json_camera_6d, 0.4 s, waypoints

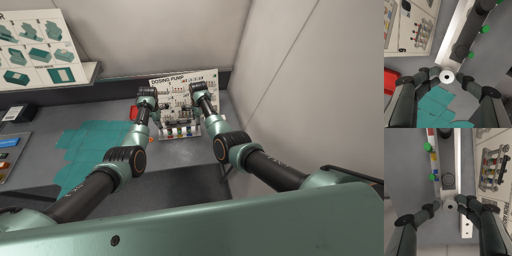R 28 -45 842, 0 54 84, -12 -83 54, 30, tips 0 -24 146, 12 23 147, -12 24 147. L -192 -20 828, 0 54 84, 48 74 -47, 30, tips 0 24 146, 12 -24 147, -12 -22 146. Base. Head -7 57. Camera 806, 0 -54 -84
{"right": {"position": [0.028, -0.045, 0.842], "rotation": [-0.993, 0.102, -0.062, -0.120, -0.834, 0.539], "gripper": 0.030, "thumb": [0.000, -0.024, 0.146], "index": [0.012, 0.023, 0.147], "middle": [-0.012, 0.024, 0.147]}, "left": {"position": [-0.192, -0.020, 0.828], "rotation": [0.877, -0.405, 0.260, 0.481, 0.738, -0.472], "gripper": 0.030, "thumb": [0.000, 0.024, 0.146], "index": [0.012, -0.024, 0.147], "middle": [-0.012, -0.022, 0.146]}, "base": [0.000, 0.000, 0.000], "head": [-0.126, 0.996]}

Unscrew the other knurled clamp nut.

{"right": {"position": [0.027, -0.045, 0.842], "rotation": [-0.740, -0.567, 0.363, 0.673, -0.624, 0.398], "gripper": 0.031, "thumb": [0.000, -0.024, 0.145], "index": [0.012, 0.024, 0.147], "middle": [-0.012, 0.024, 0.147]}, "left": {"position": [-0.195, -0.020, 0.827], "rotation": [0.935, 0.302, -0.185, -0.354, 0.786, -0.506], "gripper": 0.031, "thumb": [0.000, 0.025, 0.146], "index": [0.012, -0.024, 0.147], "middle": [-0.012, -0.024, 0.146]}, "base": [0.000, 0.000, 0.000], "head": [-0.126, 0.996]}
